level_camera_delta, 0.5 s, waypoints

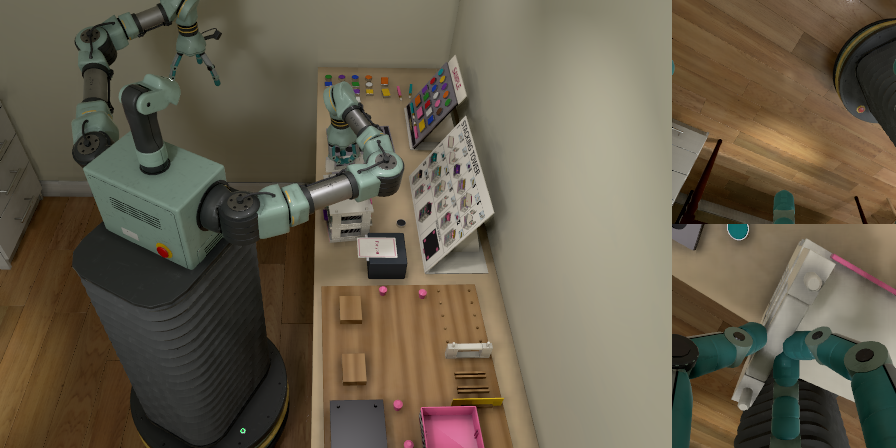R 49 1186 1348, 8 99 8, 9 8 -99, 7, tips 0 -21 145, 7 4 144, -4 4 144. L -425 1082 1629, 0 100 0, 88 0 -48, 142, tips 0 82 147, 71 -41 147, -71 -41 147. Base. Camera 1391, 2 74 67, 100 -2 0

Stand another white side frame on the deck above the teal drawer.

R500519500500500499514t500535475i489479487m516475480 L500500500500500500500 B500500500
